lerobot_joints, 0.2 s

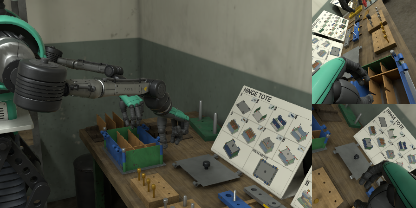R joints 47 87 -60 115 80 -41 4, 436 -329 203, 0 0 -100, 90 43 0, 31, tips 15 24 124, 24 70 125, 6 70 125, -10 40 66, -22 39 60. L joints 54 41 -72 100 77 -49 -23, 438 20 141, 3 -7 -100, -30 95 -7, 26, tips 15 -26 124, 24 -67 126, 7 -67 125, -10 -40 66, -22 -39 60. Torso joints 418. Base. Camera -39 -1276 664, 39 87 -31, 91 -41 0
{"right_j1.pos": 46.5, "right_j2.pos": 86.9, "right_j3.pos": -60.4, "right_j4.pos": 114.7, "right_j5.pos": 79.5, "right_j6.pos": -41.3, "right_j7.pos": 4.0, "right_grip.pos": 32, "right_thumb_x.pos": 14.7, "right_thumb_y.pos": 24.0, "right_thumb_z.pos": 123.8, "right_index_x.pos": 23.6, "right_index_y.pos": 70.1, "right_index_z.pos": 125.2, "right_middle_x.pos": 6.4, "right_middle_y.pos": 70.0, "right_middle_z.pos": 125.2, "right_ring_x.pos": -10.1, "right_ring_y.pos": 40.0, "right_ring_z.pos": 66.1, "right_little_x.pos": -21.8, "right_little_y.pos": 39.0, "right_little_z.pos": 59.7, "left_j1.pos": 53.9, "left_j2.pos": 41.1, "left_j3.pos": -71.8, "left_j4.pos": 100.4, "left_j5.pos": 77.1, "left_j6.pos": -48.9, "left_j7.pos": -23.2, "left_grip.pos": 27, "left_thumb_x.pos": 14.8, "left_thumb_y.pos": -26.5, "left_thumb_z.pos": 124.2, "left_index_x.pos": 24.2, "left_index_y.pos": -67.4, "left_index_z.pos": 125.8, "left_middle_x.pos": 6.7, "left_middle_y.pos": -67.0, "left_middle_z.pos": 125.3, "left_ring_x.pos": -10.0, "left_ring_y.pos": -40.1, "left_ring_z.pos": 66.0, "left_little_x.pos": -21.6, "left_little_y.pos": -39.1, "left_little_z.pos": 59.5, "t1.pos": 418.5, "forward.pos": 0.0, "left.pos": 0.0, "turn_left.pos": 0.0}

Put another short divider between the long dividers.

{"right_j1.pos": 46.5, "right_j2.pos": 86.8, "right_j3.pos": -60.5, "right_j4.pos": 114.6, "right_j5.pos": 79.5, "right_j6.pos": -41.2, "right_j7.pos": 3.9, "right_grip.pos": 33, "right_thumb_x.pos": 14.8, "right_thumb_y.pos": 23.8, "right_thumb_z.pos": 123.9, "right_index_x.pos": 23.5, "right_index_y.pos": 70.1, "right_index_z.pos": 125.1, "right_middle_x.pos": 6.4, "right_middle_y.pos": 70.3, "right_middle_z.pos": 125.2, "right_ring_x.pos": -10.2, "right_ring_y.pos": 40.3, "right_ring_z.pos": 66.1, "right_little_x.pos": -21.5, "right_little_y.pos": 39.0, "right_little_z.pos": 59.8, "left_j1.pos": 52.2, "left_j2.pos": 49.1, "left_j3.pos": -71.9, "left_j4.pos": 107.0, "left_j5.pos": 71.0, "left_j6.pos": -45.6, "left_j7.pos": -11.7, "left_grip.pos": 27, "left_thumb_x.pos": 14.6, "left_thumb_y.pos": -26.3, "left_thumb_z.pos": 124.3, "left_index_x.pos": 24.2, "left_index_y.pos": -67.4, "left_index_z.pos": 125.8, "left_middle_x.pos": 6.6, "left_middle_y.pos": -66.3, "left_middle_z.pos": 125.3, "left_ring_x.pos": -10.0, "left_ring_y.pos": -40.1, "left_ring_z.pos": 66.2, "left_little_x.pos": -21.4, "left_little_y.pos": -39.1, "left_little_z.pos": 59.5, "t1.pos": 419.2, "forward.pos": 0.0, "left.pos": 0.1, "turn_left.pos": 0.0}
